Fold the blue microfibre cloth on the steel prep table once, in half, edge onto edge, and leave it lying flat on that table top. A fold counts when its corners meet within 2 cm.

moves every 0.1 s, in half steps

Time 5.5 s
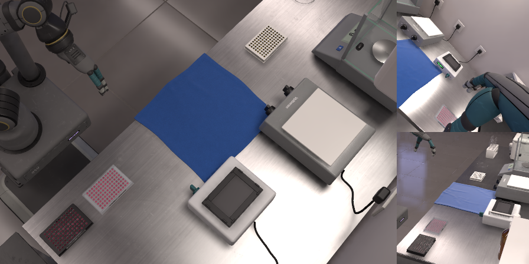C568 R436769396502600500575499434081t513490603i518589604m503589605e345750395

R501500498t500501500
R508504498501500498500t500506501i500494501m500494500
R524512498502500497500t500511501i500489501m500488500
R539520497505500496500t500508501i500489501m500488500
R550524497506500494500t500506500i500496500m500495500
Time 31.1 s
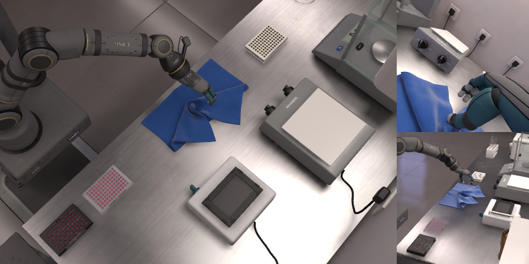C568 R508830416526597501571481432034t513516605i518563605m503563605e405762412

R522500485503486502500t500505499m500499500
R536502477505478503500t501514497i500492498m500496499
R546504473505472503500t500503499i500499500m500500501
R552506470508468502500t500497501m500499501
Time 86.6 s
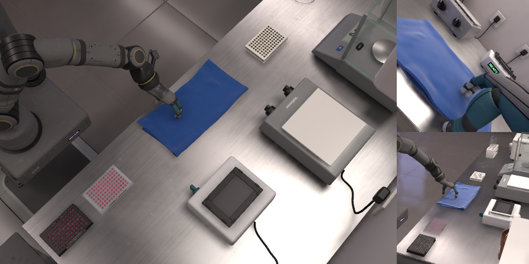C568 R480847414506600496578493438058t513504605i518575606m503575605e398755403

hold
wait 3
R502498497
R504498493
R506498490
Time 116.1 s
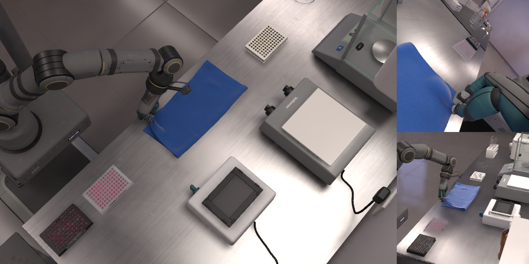C568 R467844406500600498432498427000t514532605i519544606m503540605e414768401

R517482494499492497500
R521480496498492496500
R521482496497492498500
R524484495497492498500
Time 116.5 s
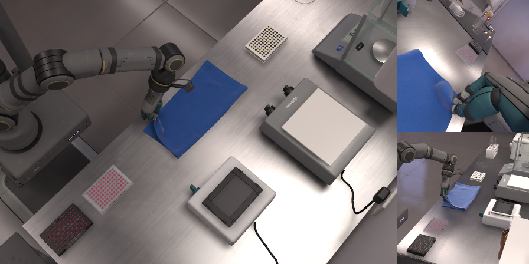C568 R471841405501600497436499424000t514532605i519544606m503540605e415768402

R521488496498492499500
R519490495499492497500
hold
hold
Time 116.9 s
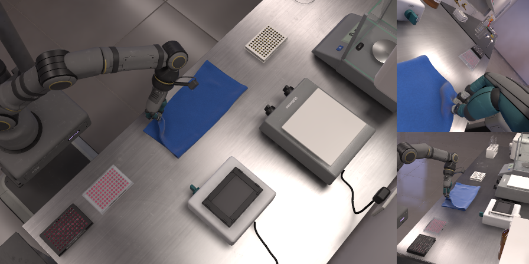C568 R474840405502600496439499421000t514532605i519544606m503540605e416769402

hold
hold
R505494496498498499500
R510490494498494499500
R516486496499490497500
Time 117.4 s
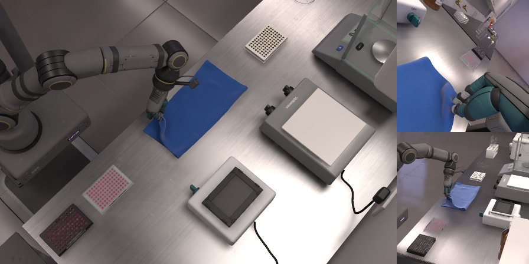C568 R475839404503600496440498420000t514532605i519544606m503540605e416770402

R520484493499488497500
R525482494499486495500
R526482492498486496500
R528480491499484495500
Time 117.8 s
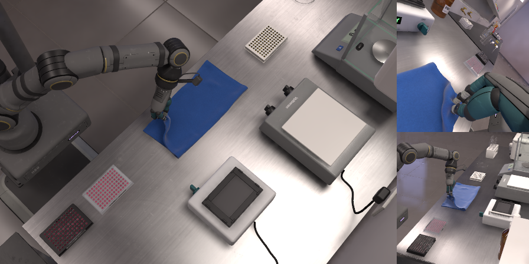C568 R478837404505600495445499417000t514532605i519544606m503540605e416770402

R529480489499484495500
R532480489499482495500e501502510
R533482487497482494500
R533484487497480494500
